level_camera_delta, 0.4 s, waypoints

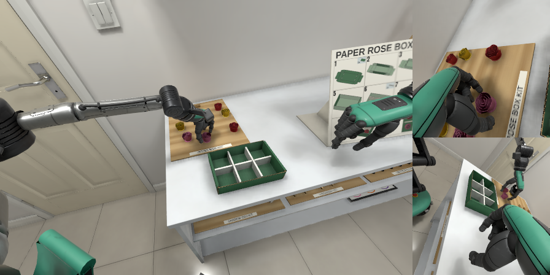R 340 314 270, -14 99 1, -99 -14 8, 25, tips 14 19 125, 15 75 125, 7 43 74, -10 40 66, -22 40 59. L -39 376 423, 0 100 0, -55 0 -83, 31, tips 15 -15 124, 15 -79 125, 6 -44 74, -10 -40 66, -22 -39 60. Base. Head 23 29. Camera 1191, -7 68 73, 100 10 0

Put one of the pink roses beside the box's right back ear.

R500500500500500500501t500500500i500500500m499500500r500500500l500500500 L500500500500500500491t500494500i500508500m500500501r499500500l500500500 B500500500
